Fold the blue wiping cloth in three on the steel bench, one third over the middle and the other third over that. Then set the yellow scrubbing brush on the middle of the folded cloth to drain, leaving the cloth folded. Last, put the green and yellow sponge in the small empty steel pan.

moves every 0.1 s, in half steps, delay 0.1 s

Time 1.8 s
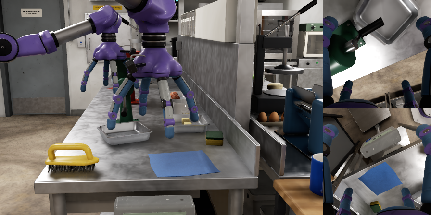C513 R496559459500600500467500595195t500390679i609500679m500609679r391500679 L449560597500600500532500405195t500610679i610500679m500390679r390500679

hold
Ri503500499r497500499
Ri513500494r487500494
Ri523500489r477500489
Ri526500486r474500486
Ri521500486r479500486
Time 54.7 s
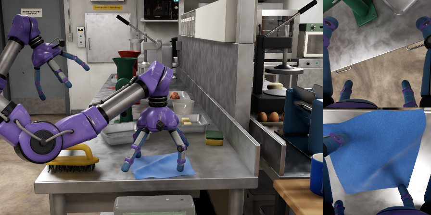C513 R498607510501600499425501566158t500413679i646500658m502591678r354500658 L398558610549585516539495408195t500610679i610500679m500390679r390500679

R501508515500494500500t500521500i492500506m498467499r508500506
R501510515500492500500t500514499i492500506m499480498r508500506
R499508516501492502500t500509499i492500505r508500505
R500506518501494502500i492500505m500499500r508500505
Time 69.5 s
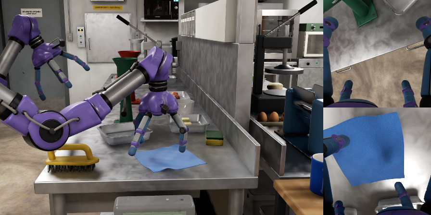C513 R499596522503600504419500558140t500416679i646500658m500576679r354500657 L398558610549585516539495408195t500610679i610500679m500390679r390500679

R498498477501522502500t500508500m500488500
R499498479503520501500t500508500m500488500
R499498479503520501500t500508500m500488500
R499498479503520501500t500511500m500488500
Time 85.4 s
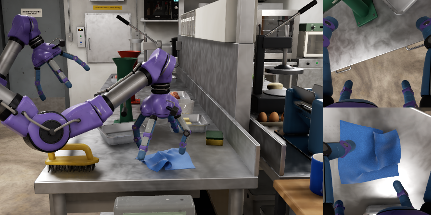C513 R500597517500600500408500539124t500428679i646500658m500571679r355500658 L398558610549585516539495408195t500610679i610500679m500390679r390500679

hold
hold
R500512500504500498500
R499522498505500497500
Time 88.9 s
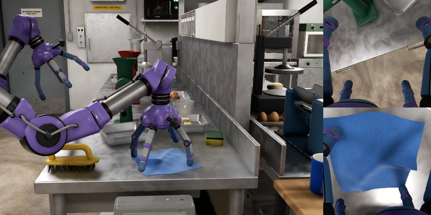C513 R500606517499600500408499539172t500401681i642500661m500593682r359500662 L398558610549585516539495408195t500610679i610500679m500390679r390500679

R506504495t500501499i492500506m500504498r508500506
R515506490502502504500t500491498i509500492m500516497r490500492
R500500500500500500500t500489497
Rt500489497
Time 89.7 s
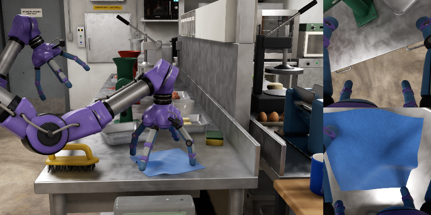C513 R501606516498600501408497538190t500394678i645500657m500604679r354500658 L398558610549586516539495408195t500610679i610500679m500390679r390500679

R502502499t500501500
R502506499501500502500
R500506500
R500506500
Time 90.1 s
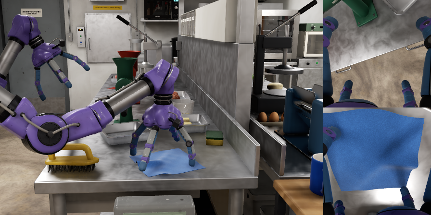C513 R501606516497600502408497538188t500396679i646500657m500604679r354500658 L398558610549585516539495408195t500610679i610500679m500390679r390500679

R502506499
R505504497
R513504494499502503500
R518504491499504503500
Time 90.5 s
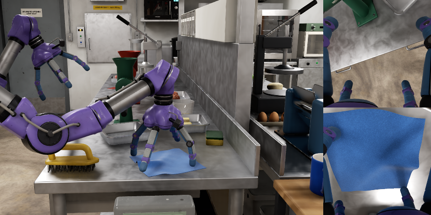C513 R501606516498600501408498538188t500396679i646500657m500604679r354500658 L398558610549585516539495408195t500610679i610500679m500390679r390500679

R522504490501506502500t500501501
R523506487501506502500
R524506486501506502500
R525506488502506504500
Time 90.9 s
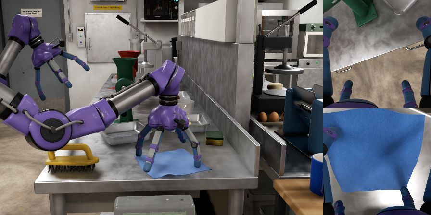C513 R506606514498600501409498542187t500396679i646500657m500604679r354500658 L398558610549585516539495408195t500610679i610500679m500390679r390500679

R523506489502506504500
R519506489
R512506492501504502500
R509506496
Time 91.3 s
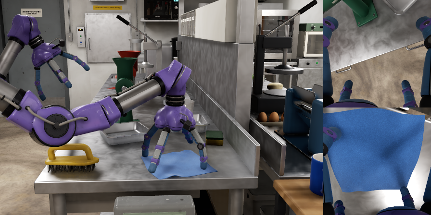C513 R510606512498600501411498545187t500397679i646500657m500604679r354500658 L398558610549585516539495408195t500610679i610500679m500390679r390500679

hold
R501506497502500504500
R499506498t500500499
hold
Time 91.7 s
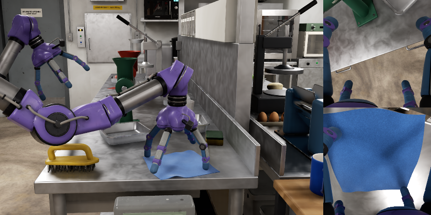C513 R512606511498600501411498546187t500397679i646500657m500604679r354500658 L398558610549585516539495408195t500610679i610500679m500390679r390500679

Rt500499500
R498506501501500502500
R498508501500500500500
R497510499
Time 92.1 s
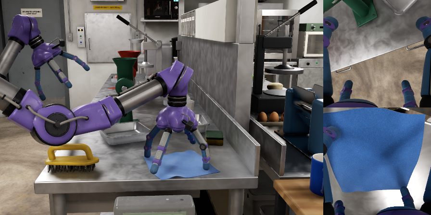C513 R512606511499600501411498546188t500395679i646500657m500604679r354500658 L398558610549585516539495408195t500610679i610500679m500390679r390500679

Rt500501500
R500506500501502502500
R504506498499504503500
R507506497500508504500
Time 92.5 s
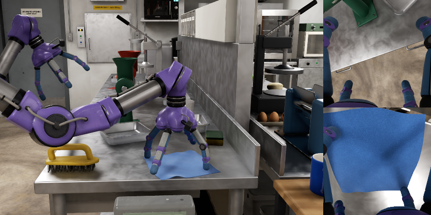C513 R512607511500600500412500547189t500396679i646500657m500604679r354500658 L398558610549585516539495408195t500610679i610500679m500390679r390500679

R511506495502510504500
R512508492501514502500
R515508490501516502500t500501501
R518506491502518504500
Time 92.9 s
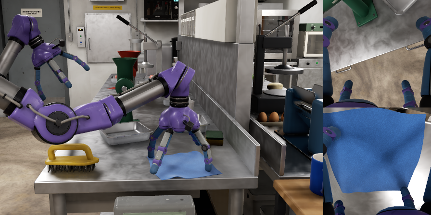C513 R515607510500600500416500554189t500396678i646500657m500604679r354500658 L398558610549585516539495408195t500610679i610500679m500390679r390500679

R518508491502518504500
R517508490501516502500
R515508490501516502500
R514508491502514504500t500501500
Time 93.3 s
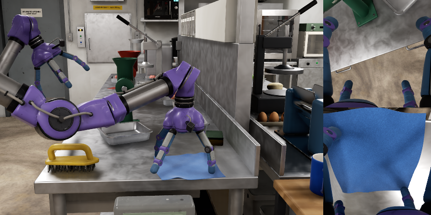C513 R519607508500600500423500564188t500396679i646500657m500605679r354500658 L398558610549585516539495408195t500610679i610500679m500390679r390500679

R509508496502510504500
R505508497
hold
Rm499498500
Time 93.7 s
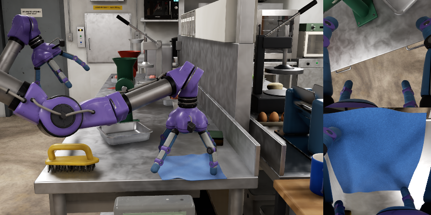C513 R521607508500600500427500568188t500397679i646500657m500605679r354500658 L398558610549585516539495408195t500610679i610500679m500390679r390500679

hold
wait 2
R497502499t500495500m500504500
R497494499m500505501
R499482498t500495500
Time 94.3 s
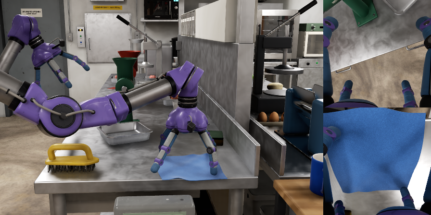C513 R520606508500600500427500568192t500394679i646500657m500606679r354500658 L398558610549585516539495408195t500610679i610500679m500390679r390500679

R500470500t500498500m500501500
R500478500t500501500
R500492500
Rt500501500
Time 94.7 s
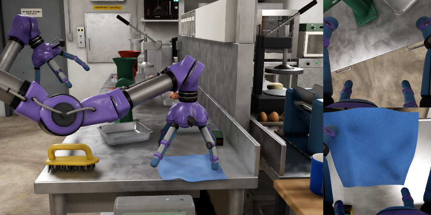C513 R520602507499600501427499568195t500392679i646500657m500608679r354500658 L398558610549585516539495408195t500610679i610500679m500390679r390500679

hold
Rt500506500m500494500
R501494493503504501500t500512500m500488500
R502486486506510504500t500511500m500488500
R503480479509512505500t500508500m500489500
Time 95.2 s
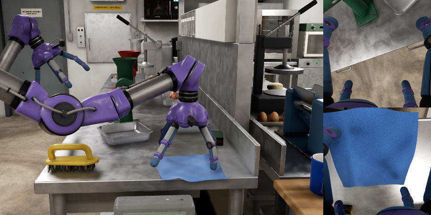C513 R520602507498600502428498569182t500399679i646500657m500601679r354500658 L398558610549585516539495408195t500610679i610500679m500390679r390500679

R504478476512514506500t500505500m500488500
R505478473512516507500t500505500m500488500
R504478471512518507500t500506500m500488500
R505478469512516507500t500507500m500488500
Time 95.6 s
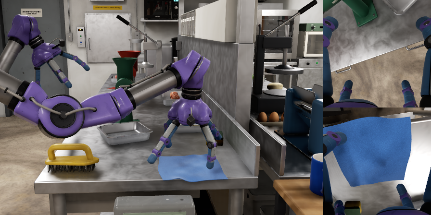C513 R521597502495599510436490576157t500409679i646500657m500586679r354500658 L398558610549585516539495408195t500610679i610500679m500390679r390500679

R504482467514516507500t500508500m500488500
R504488471514516507500t500508500m500488500
R504494476512516507500t500508500m500488500
R503496479512516507500t500508500m500488500
